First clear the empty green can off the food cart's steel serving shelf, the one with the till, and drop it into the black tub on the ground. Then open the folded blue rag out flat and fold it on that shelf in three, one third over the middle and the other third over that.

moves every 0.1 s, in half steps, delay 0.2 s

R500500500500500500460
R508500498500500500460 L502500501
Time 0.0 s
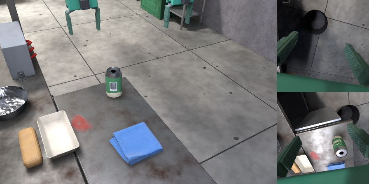C538 R448601477500600500588500547104e433573564 L545599499500600499588501547104e538572586

R521498494500500500460 L505502505
R545498490 L514506513
R568498483 L521510523
R590496479500500500460 L530514533
R602494478500498500460 L538518539
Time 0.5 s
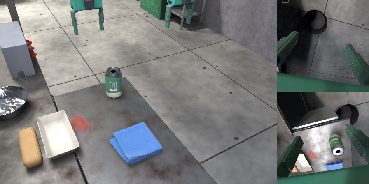C538 R457601475500600500588500547088e436573560 L548600501500600499588501547104e539573588

R609492482499496498460 L543520544
R613490489499492498466e543484467 L545520548
R613486502499488498500 L545520550
R610482513498484499500 L545522550
R606480524498478501500 L546524552
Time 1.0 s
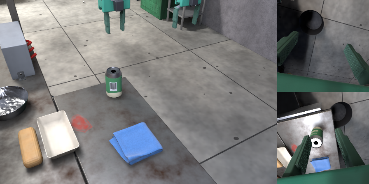C538 R486598471500600500585500552043e446569550 L559605513500600499588501547104e542578599

R601478534500474500500 L546520552
R599476541499470498500 L544520552
R595474548499468498500 L540522553
R590472556500466500500 L538522554
R588470561500464500500 L538520556
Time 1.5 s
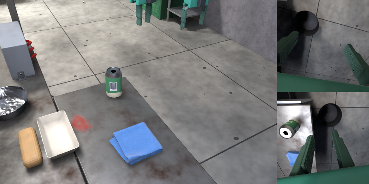C538 R513592481500600500570500571036e458564549 L571610527500600499588501547104e543584610

R586470561502464499500 L536520554
R583470560502464499500 L534520553
R583470558499464498500 L530518548
R580474555499466498500 L524514541
R562480545500474500500 L516510529
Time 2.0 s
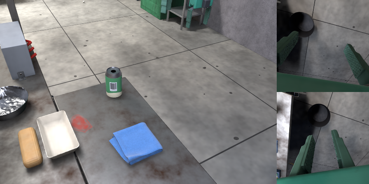C538 R536584496500600500543500590036e468556552 L580615541500600499588501547104e543588620

R541486528500484500500 L511506518500502500500
R521492515499492498500 L505502509
hold
hold
hold
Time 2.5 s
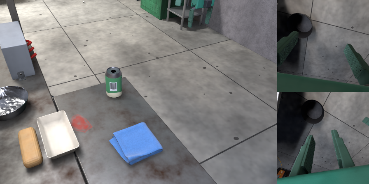C538 R546581504500600500529500596036e474553553 L583617546500600499589501546104e542589623

hold
B501499497
B505497489
B509493477
B514490466
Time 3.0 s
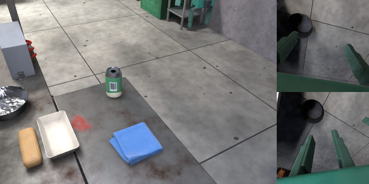C538 R544581502500600500531500595036e473553552 L582617544500600499589501545104e542589622

B518487456
B521484447
B524481439
B526479433
B528477427
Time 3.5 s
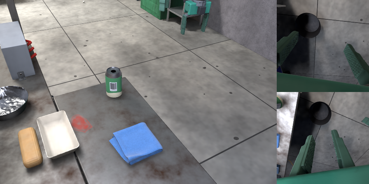C538 R522581480500600500547500588036e460553542 L566617514500600499596501529104e541589598

B530476424
B530476423
B530476423
B529476424
B528477428
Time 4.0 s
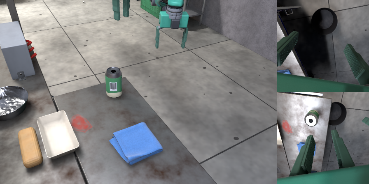C538 R478581454500600500570500571036e436553531 L530617474499600499600501500104e529589562

B526479433
B523482440
L502500501 B520485449
B517487458
B513490468
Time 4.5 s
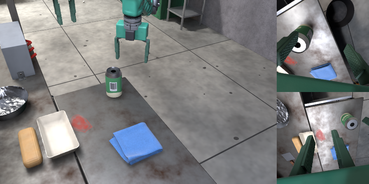C538 R435581443500600500586500552036e414553528 L491617450499600500597501476104e512589535

B509494478
B504497489
hold
hold
hold
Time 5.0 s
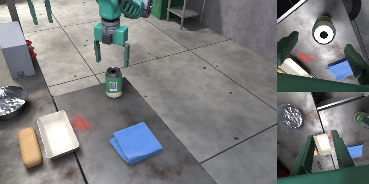C538 R422581441500600500589500545036e407553528 L478617445499600499595501469104e505589528

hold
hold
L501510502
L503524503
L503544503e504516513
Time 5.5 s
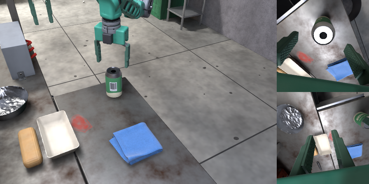C538 R423581442500600500589500545036e408553528 L479618445499600499595501469104e506589528

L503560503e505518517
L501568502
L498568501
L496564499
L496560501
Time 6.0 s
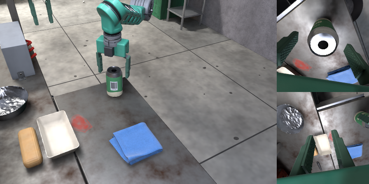C538 R423581442500600500589500545036e407553528 L479633445499600500595501469104e507595532

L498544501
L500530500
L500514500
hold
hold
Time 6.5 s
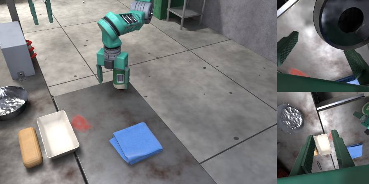C538 R423581442500600500589500545036e407553528 L479644445499600500595501469104e507599533

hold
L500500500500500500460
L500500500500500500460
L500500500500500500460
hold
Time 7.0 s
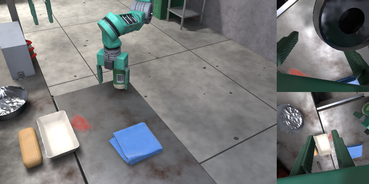C538 R423581442500600500589500545036e407553528 L479644445499600499595501469104e507599533

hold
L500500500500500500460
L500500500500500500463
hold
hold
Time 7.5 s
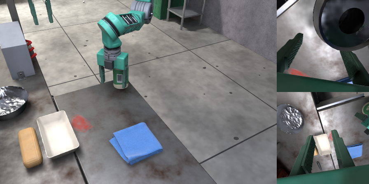C538 R423581442500600500589500545036e407553528 L479644445499600499595501469075e507599533

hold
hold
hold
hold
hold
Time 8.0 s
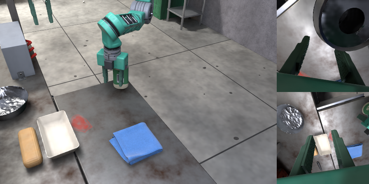C538 R423581442500600500589500545036e407553528 L479644445499600499595501469055e507599533

L504500499500500500540
L506500498500500500540
L506500498500500500540
L506500498500500500540
L505500496500500500540
L505500496500500500538
L505500496
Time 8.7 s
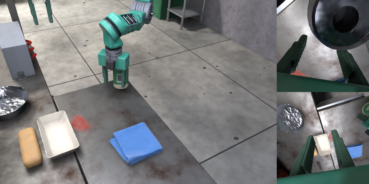C538 R423581442500600500589500545036e407553528 L480644445499600499595501469075e507599533

L506500500
L507500509
L507500519
L512502534
L515500546
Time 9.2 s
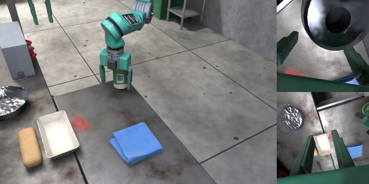C538 R423581441500600500589500545036e407553528 L482644446499600499595501469104e508599535

L517500551
L516500550
L513500538
L509500526
L506500513
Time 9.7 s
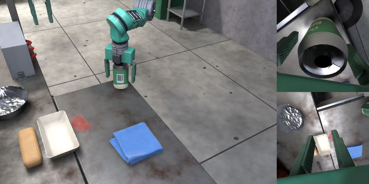C538 R423581442500600500589500545036e407553528 L486644458499600499595501469104e512599547

hold
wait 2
L500500500500500500460
L500500500500500500460
L500500500500500500460
hold
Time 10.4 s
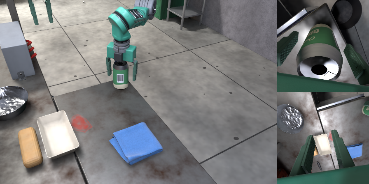C538 R423581442500600500589500545036e407553528 L486644460499600499595501469104e512599549

L500500500500500500460
L500500500500500500464
hold
hold
hold
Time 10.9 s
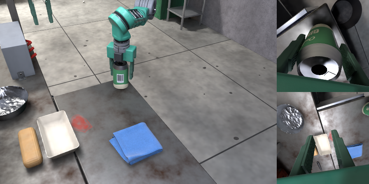C538 R423581442500600500589500545036e407553528 L486644460499600499595501469065e512599549

hold
hold
L500500500500500500490
hold
hold
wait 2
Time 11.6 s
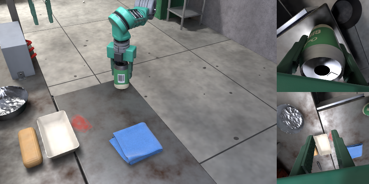C538 R423581442500600500589500545036e407553528 L486644460499600499595501469063e512599549

hold
L500488500
L499472498
L503446497
L512426497
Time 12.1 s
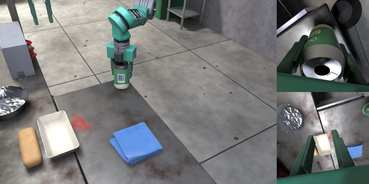C538 R423581442500600500589500545036e407553528 L486642460499600499595501469063e512599549

L538424494
L564438490
L587466486
L598492485
L604504487
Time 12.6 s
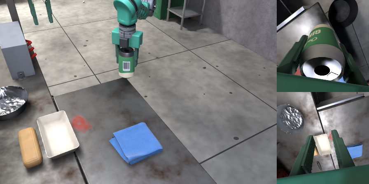C538 R423581442500600500589500545036e407553528 L496625458498600499595501469063e511593546

L606504487e499490490
L610506484e503490481
L609506480e505494474
L607508482
L603510483
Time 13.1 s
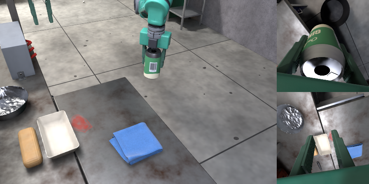C538 R423581442500600500589500545036e407553528 L524626454498600500595502469063e511591542

L600526485
L589548483
L563574488
L538594494
L516606500
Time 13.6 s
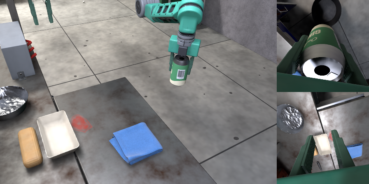C538 R423581442500600500589500545036e407553528 L550634450498600500595502469063e516593534

L505610503
L496610501
L493610498
L497610497
L499610496
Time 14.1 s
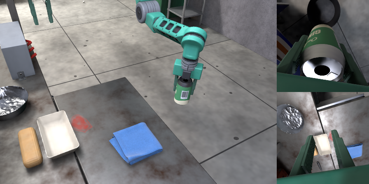C538 R423581442500600500589500545036e407553528 L553661450499600500595501469063e515600535

L499608498
L498610499
L497608497
L499606496
L499606496
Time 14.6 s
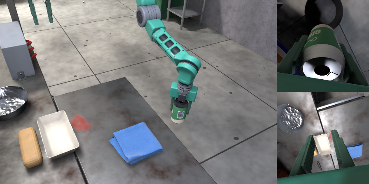C538 R423581442500600500589500545036e407553528 L554690450499600500595501469063e517603531

L497608497
L495600497
L493586498
L494562500
L496540499
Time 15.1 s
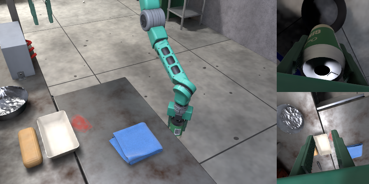C538 R423581442500600500589500545036e407553528 L554718449499600500595501469063e522602519

L498520499
hold
hold
hold
R500502500e500502500 L500502500e500504500
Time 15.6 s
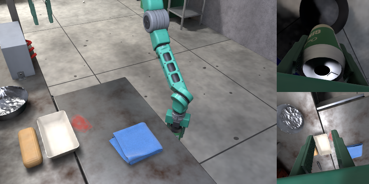C538 R423581442500600500589500545036e407553528 L553725449499600499595501469063e524601515

R500508500e500510500 L500508500e500510500
R500518500e500520500 L500518500e500520500
R500528500e500528500 L500528500e500530500
R500538500e500536500 L500538500e501534496
R500546500e500544500 L500546500e504532491
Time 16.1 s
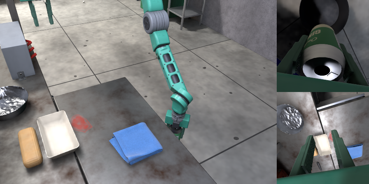C538 R423584442500600500589500545036e407557528 L553728449499600499595501469063e524605515

R500546500e500544500 L500544500e504534491
R500540500e500538500 L500540500e501536498
R500536500e500538500 L502538499e500538500
R500538500e500540500 L500538500e500538500
R500538500e500538500 L500536500e500538500
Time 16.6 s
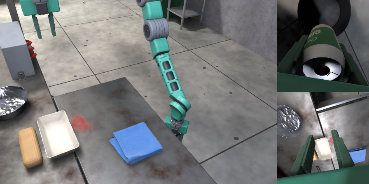C538 R423595441500600500589500546036e407568528 L553739449499600499595501469063e525614513

R500536500e500536500 L500536500e498538501
R500536500e500536500 L500536500e498538501
R500536500e500536500 L500536500e500536500
R500538500e500536500 L500538500e499536498
R500538500e500538500 L500538500e499536498
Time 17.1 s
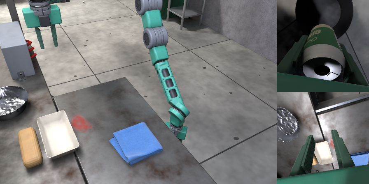C538 R423605442500600500589500545036e407578528 L553749449499600499595501469063e525624513

R500536500e500538500 L500538500e500538500
R500538500e500538500 L500538500e500538500
R500536500e500536500 L500536500e500538500
R500538500e500538500 L500536500e500538500
R500536500e500536500 L500536500e500538500
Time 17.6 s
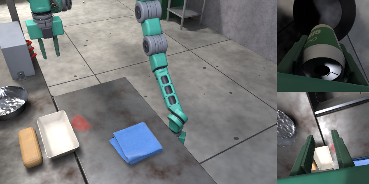C538 R422615441500600500589500545036e407588528 L553760449499600499595501469063e525634513

R500536500e500536500 L500536500e500538500
R500534500e500534500 L500536500e499538502
R500538500e500538500 L500538500e500538500
R500536500e500536500 L500536500e499538502
R500538500e500538500 L500536500e500538500
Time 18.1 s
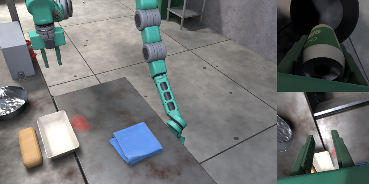C538 R422625442500600500589500545036e407598528 L553769449499600499595501469063e525644513

R502536499e500536500 L500536500e500538500
R500536500e500536500 L502536499e500538500
R500536500e500538500 L502538499e500538500
R500538500e500538500 L500538500e498540501
R500534500e500534500 L500532500e496540507
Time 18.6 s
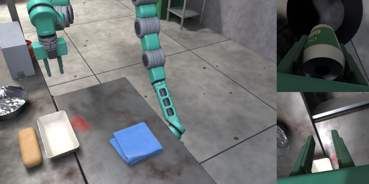C538 R423635441500600500589500545036e407608528 L553779449499600499595501469063e525654513

R500524500e500526500 L500524500e494542514
R500512500e500514500 L500514500e494526510
hold
L499500498
hold
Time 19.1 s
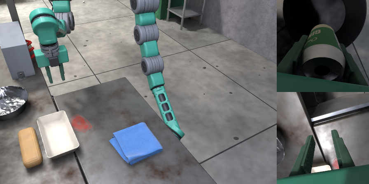C538 R423641442500600500589500545036e407614528 L553786449499600499595501469063e524662515

hold
hold
R500502500 L500502500500500500522
hold
hold
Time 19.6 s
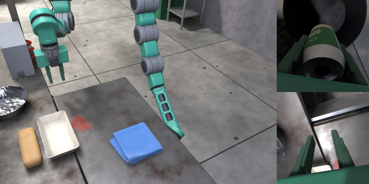C538 R423641442500600500589500545036e407614528 L553786449499600499595501469063e524662515

hold
hold
hold
hold
hold
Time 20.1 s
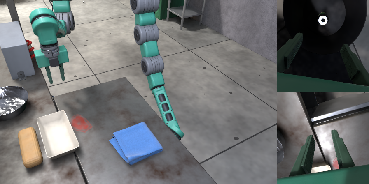C538 R423642442500600500589500545036e407614528 L553786449499600499595501469085e524662515

hold
hold
hold
hold
hold
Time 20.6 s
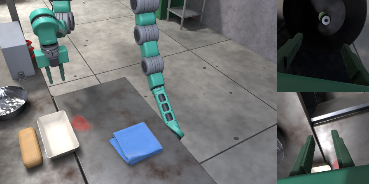C538 R423642441500600500589500545036e407614528 L553786449499600499595501469085e524662515

hold
hold
R500496500 L500496500
R500488500e500488500 L500488500e498488501
R500478500e500478500 L500478500e499476498
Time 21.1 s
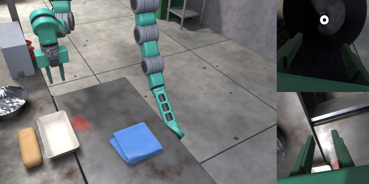C538 R423642441500600500589500545036e407614528 L553786449499600499595501469085e524662515

R500468500e500468500 L500468500e501464498
R500460500e500460500 L500460500e499458498
R500450500e500452500 L500452500e498452501
R500444500e500446500 L500444500e496454507
R500444500e500446500 L500444500e496456509
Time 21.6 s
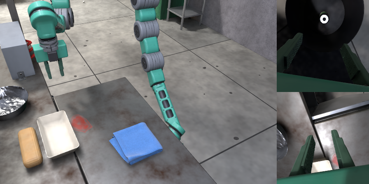C538 R423633442500600500589500545036e408604528 L553777449499600499595501469085e524653515

R500448500e500448500 L501448502e497454505
R500454500e500452500 L500452500e500452500
R500456500e500456500 L500456500e499454498
R500456500e500458500 L500456500e499456498
R500456500e500456500 L500456500e500456500
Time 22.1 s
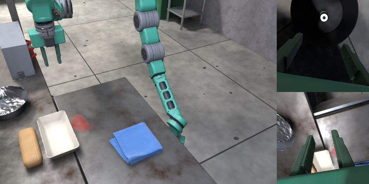C538 R423619442500600500589500545036e407590528 L553763449499600499595501469085e523641517

R500456500e500456500 L500456500e500456500
R500456500e500456500 L500456500e500456500
R500456500e500456500 L500456500e500456500
R500456500e500456500 L500456500e500456500
R500456500e500456500 L500456500e499454498
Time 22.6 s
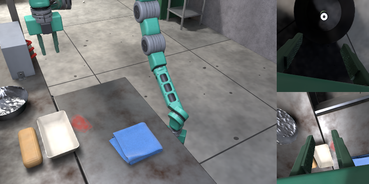C538 R423607441500600500589500545036e407579528 L553751449499600499595501469085e523629517

R500456500e500456500 L500456500e499454498
R500456500e500456500 L500456500e500454500
R500454500e500454500 L500454500e500454500
R500456500e500456500 L500456500e499454498
R500458500e500458500 L500458500e499454498
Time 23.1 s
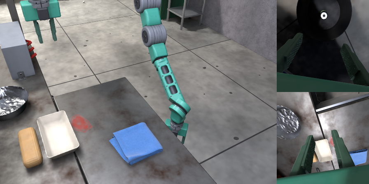C538 R423595442500600500589500545036e407567528 L553739449499600499595501469085e523617517

R500460500e500460500 L500460500e501454496
R500466500e500464500 L500466500e504454491
R500476500e501472502 L500476500e504462491
R500486500 L500486500e501478496
Le500494500
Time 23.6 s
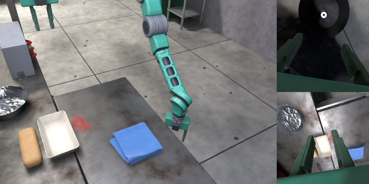C538 R423585441500600500589500545036e407557528 L553729449499600499595501469085e524605515

hold
L500498500
hold
hold
L500486500500500500480
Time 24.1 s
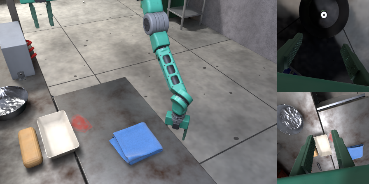C538 R423584441500600500589500545036e407556528 L553728449499600499595501469085e524604515

L500470500
L499448498
L500428494
L502408491
L504398493
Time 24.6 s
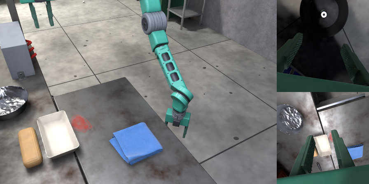C538 R423584442500600500589500545036e407556528 L553720449499600499595501469084e521606523

L503396495
L501394496
L501394496
L501394496
L498392494
